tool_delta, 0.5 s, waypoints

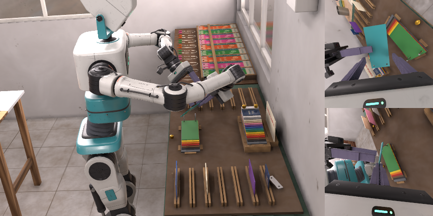R 109 839 1648, -52 70 48, 52 71 -47, 2. L 102 841 1703, 52 71 -48, -52 71 48, 100. Base. Camera 1039, -3 46 89, 100 7 0

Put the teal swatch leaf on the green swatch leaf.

R500500500500500500498 L500500521500500500500 B500500500
